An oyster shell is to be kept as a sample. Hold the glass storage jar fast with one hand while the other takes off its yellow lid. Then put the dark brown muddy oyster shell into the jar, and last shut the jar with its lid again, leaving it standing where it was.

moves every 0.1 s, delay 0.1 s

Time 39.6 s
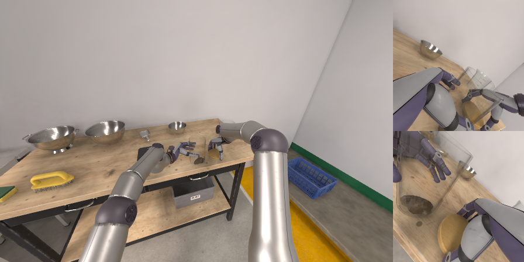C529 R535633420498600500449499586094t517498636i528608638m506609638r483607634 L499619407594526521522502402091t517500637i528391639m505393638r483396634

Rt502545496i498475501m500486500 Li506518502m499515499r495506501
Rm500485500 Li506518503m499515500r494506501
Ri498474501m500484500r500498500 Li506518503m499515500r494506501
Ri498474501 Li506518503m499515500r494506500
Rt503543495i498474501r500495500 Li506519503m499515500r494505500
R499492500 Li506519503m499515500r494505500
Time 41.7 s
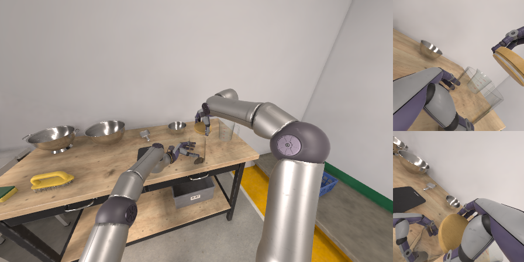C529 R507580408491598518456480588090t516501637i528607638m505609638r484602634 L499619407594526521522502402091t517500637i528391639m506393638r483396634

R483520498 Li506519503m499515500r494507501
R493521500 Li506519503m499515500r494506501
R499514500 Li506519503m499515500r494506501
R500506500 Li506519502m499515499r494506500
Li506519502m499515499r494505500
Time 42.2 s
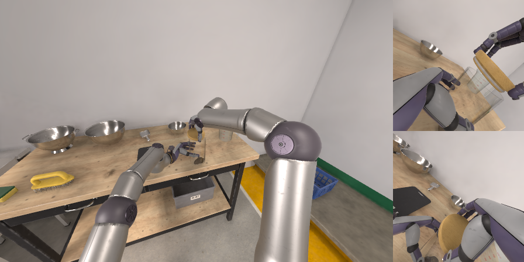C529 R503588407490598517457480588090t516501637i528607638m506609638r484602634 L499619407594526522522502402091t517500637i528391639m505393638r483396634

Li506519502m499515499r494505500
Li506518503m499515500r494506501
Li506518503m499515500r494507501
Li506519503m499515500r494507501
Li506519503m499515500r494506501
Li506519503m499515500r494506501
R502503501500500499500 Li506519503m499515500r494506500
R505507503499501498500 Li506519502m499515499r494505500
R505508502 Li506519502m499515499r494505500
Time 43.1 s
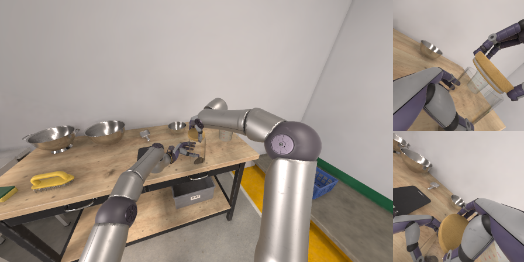C529 R504590408492598517457481588090t516501637i528607638m505609638r484602634 L499619407594526522522502402091t517500637i528391639m505393638r483396634

R503506499 Li506519502m499515499r494506501
R503504497499500499500t504543495i498474501r500495500 Li506518503m499515500r494506501
R503504495496500498500 Li506519503m499515500r494506501
R502504497493500497500 Li506519503m499515500r494506500
R500505501490500495500 Li506519503m499515500r494506500
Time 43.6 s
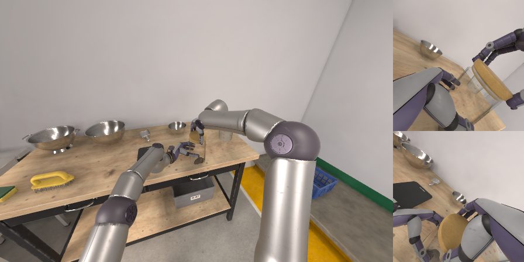C529 R505592407495599509457489590090t518501637i528607638m506609638r484602634 L499619407594526521522502402091t516500637i528391639m505393638r483396634

R499505502489500495500 Lt501460497i506518503m499515500r494506500
R499504501492500496500 Li506518502m499515499r494506501
Li506518502m499515499r494506501
Rt501542495i498473501 Li506518502m499515499r494506501
Li506518503m499515500r493506501
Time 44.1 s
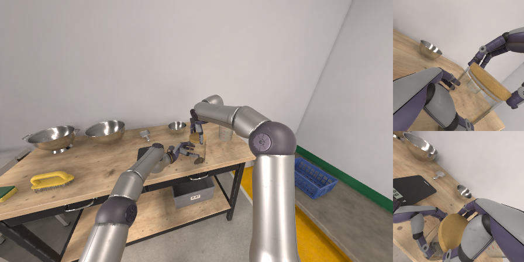C529 R505593407500600501456499590090t518501637i528607638m506609638r484602634 L499619407594526521521502402091t516500637i528391639m505393638r483396634

R500501499 Li506518503m499515500r493506500
Li506518503m499515500r493505500
Li506518502m499515499r493505500
R500501499499500500500 Li506518502m499515499r493506501
Li506518502m499515499r494507501
Rt500542495i498473501r500494500 Lt502460497i506518503m499515500r493506501
Li506518503m499515500r493506501
R500501500 Li506518503m499515500r493506500
R499501503 Li506518502m499515499r493505500
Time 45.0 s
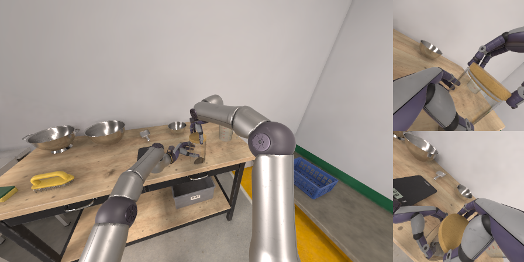C529 R505593407500600500456500590090t517501637i528607638m506609638r484602634 L499619407594526521521502402091t517500637i528391639m505393638r483396634

R499503503 Li506519502m499515499r493505500
R500506502i499474501r500495501 Li506519502m499515499r493506501
R500508500 Li506518503m499515500r493506501
R500512500 Li506519503m499515500r493506501
R501513500 Li506519503m499515500r493506501
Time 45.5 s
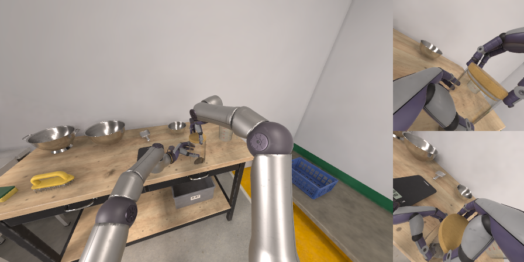C529 R504594408499600501457499590090t517501637i528607638m505609638r484601634 L499619407594526521522502402091t517500637i528391639m505393638r483396634

R501514500t502544495m500486500r500495500 Li506519503m499515500r493506501
R501512500 Li506519503m499515500r493506500
R501509500 Lt501461497i506519502m499515499r493505500
R500507500 Li506519502m499515499r493505500
R500504500 Li506519502m499515499r493506501
Li506519503m499515500r493506501
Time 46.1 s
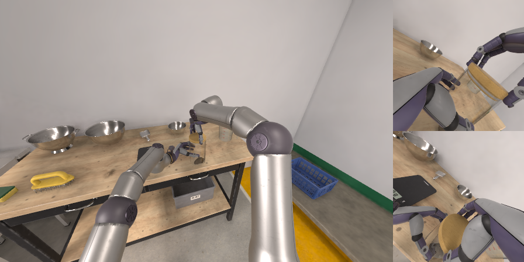C529 R504594408500600500456500590090t517501637i528607638m506609638r484601634 L499619407594526521522502402091t517500637i528391638m505393638r483396634

Li506518503m499515500r493506501
R501504500 Li506519503m499515500r493506500
Li506519503m499515500r493505500
Li506519502m499515499r493506500
Li506519502m499515499r493506501
Rt502539497i498477501m500487500 L500504500t500465498i504517502m499513499r496506501
Rt501518500i499490501m500494500r500498500 Lt500484501i502507502m499506500r498502500
R500503500t500499500i500501500m500501500r500501500 L499504499t500501500i500499500m500499500r500499500
R500502500i500501500m500501500r500501500 L498504499i500499500m500499500r500499500
Rt500499500i500501500m500502500r500502500 Lt500501500i500499500m500498500r500498500
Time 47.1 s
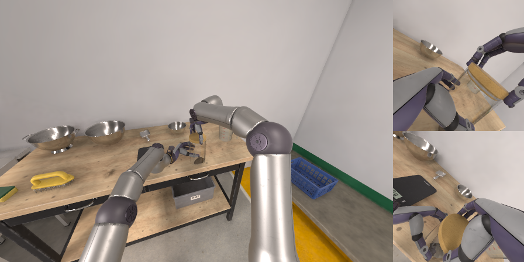C529 R504594408500600500456500590094t517499636i528608637m506610637r484602634 L499620407594526522522502402094t518502637i528390638m506392638r483395634

R500501500t500499500i500501500m500502500r500502500 L499502499t499501500i500498500m500498500r500498500
R500499499t500497500i500503500m500504500r500504500 L498501499t499503500m500496500r500496500
Rt500490499i501506500m500505500r499509500 L492498498t499508499i500498499m500495500r499492500
R500498500t500490499r499509500 L484496496t500508499m500495500r499492500
R500494500r499508500 L477494495t500506499i500498500r499494500
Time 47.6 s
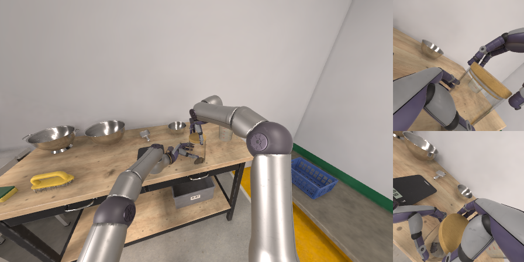C529 R504594408500600500456500590106t517491636i528614637m505615638r483610634 L496620406594526521522502402105t517508637i528387638m505387638r483388634

R500487500t500499500 L474493494
R500477500 L472489493
R500470499i500499500 L472488494
R506470488500501500500 L474484495i500499500
R514475472500503500500 L475480495
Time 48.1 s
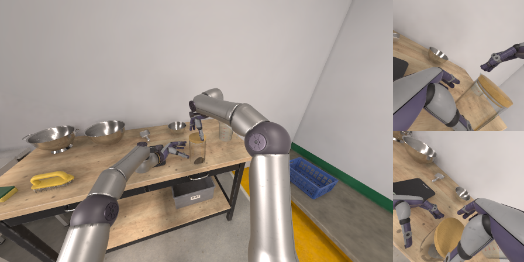C529 R505583407500600500457500590106t517488636i528615637m505616638r482616634 L482614403594526522522502402106t517512636i528386638m505385638r482384634

R519483461500504500500 L478475495
R521490457500505500500 L477472496
R522491456500506500500 L481474496
R521490459499506500500 L487481497
R517491467499505500500 L492489499
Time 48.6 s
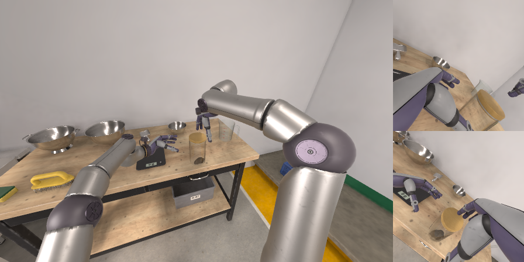C529 R515575385500600501465499594106t517488636i528615637m505616638r482616634 L470601401594526521522502402106t517512636i528385637m506385638r482384634

R512492476499504500500
R507495487 L500500500
hold
R500500500
R500500500500500500500
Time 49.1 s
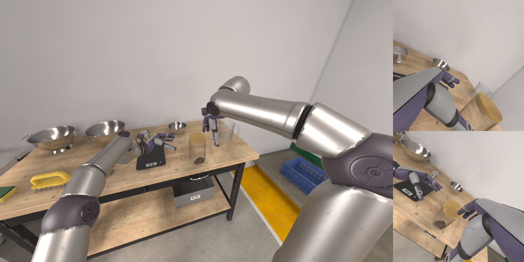C529 R520573377499600500470500595106t517488636i528615637m506616638r482616634 L469600400594527521522502402106t517512636i528385637m506385638r482384634

hold
hold
hold
hold
hold
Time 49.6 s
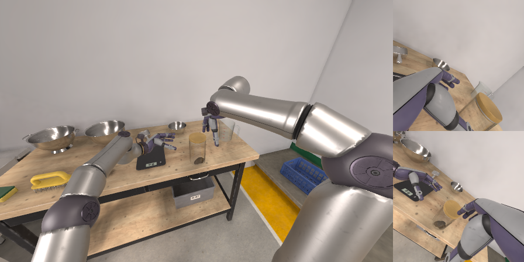C529 R520573377499600500470500595106t517488636i528615637m505616638r482616634 L469600400594527521522502402106t517512636i528385637m505385638r482384634

hold
hold
hold
hold
hold
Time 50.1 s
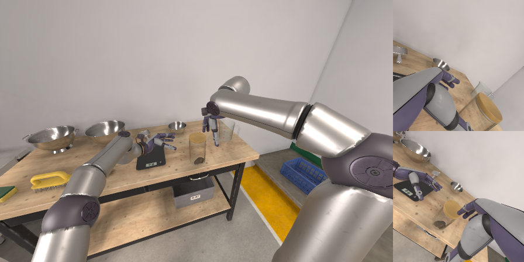C529 R520573377499600500470500595106t517488636i528615637m505616638r482616634 L469600400594527521522502402106t517512636i528385637m506385638r482384634

done
